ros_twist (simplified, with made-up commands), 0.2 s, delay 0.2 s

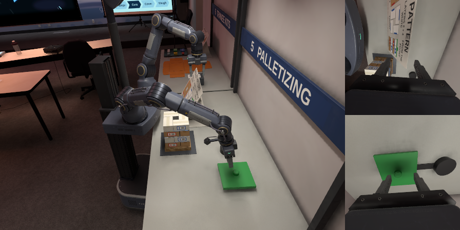R 628 -408 118, 18 3 -98, -18 98 0, 62. L 435 75 362, 0 0 -100, 98 18 0, 66. Base. Camera 530 -1178 919, -18 80 -57, 98 17 -7

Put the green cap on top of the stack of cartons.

right_twist: {linear: {x: 0.016, y: -0.014, z: -0.011}, angular: {x: -0.02, y: -0.01, z: 0.01}}
right_gripper: {position: 0.062}
left_twist: {linear: {x: 0.000, y: 0.000, z: 0.000}, angular: {x: 0.00, y: 0.00, z: 0.00}}
left_gripper: {position: 0.066}
cmd_vel: {linear: {x: 0.000, y: 0.000}, angular: {z: 0.00}}
